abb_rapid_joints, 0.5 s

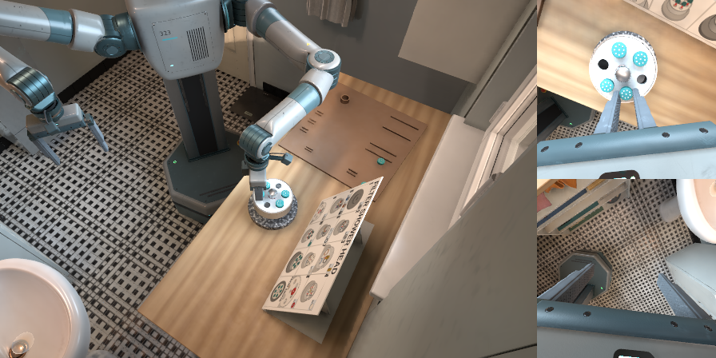R joints -16 125 19 122 -61 73 -142, 447 -404 250, 0 0 -100, 0 -100 0, 128. L joints 91 19 -90 81 -89 90 -47, 679 70 107, 0 0 -100, 95 -31 0, 25. Torso joints 684. Base. Camera 1245 -96 1088, -52 18 -84, 35 94 -1
T_ROB_R: MoveAbsJ [-15.7,125.1,18.9,122.2,-60.7,72.7,-141.6], vmax, fine, tool0;
T_ROB_R: g_MoveTo 128.0;
T_ROB_L: MoveAbsJ [90.9,19.5,-90.0,80.7,-89.1,90.1,-47.1], vmax, fine, tool0;
T_ROB_L: g_MoveTo 25.0;
Set_torso [683.5];
Set_base [0.0,0.0,0.0];

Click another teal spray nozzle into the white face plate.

T_ROB_R: MoveAbsJ [-15.9,125.3,19.0,122.1,-60.6,72.6,-141.6], vmax, fine, tool0;
T_ROB_L: MoveAbsJ [90.0,19.4,-90.4,80.5,-89.8,89.3,-47.2], vmax, fine, tool0;
T_ROB_L: g_MoveTo 14.0;
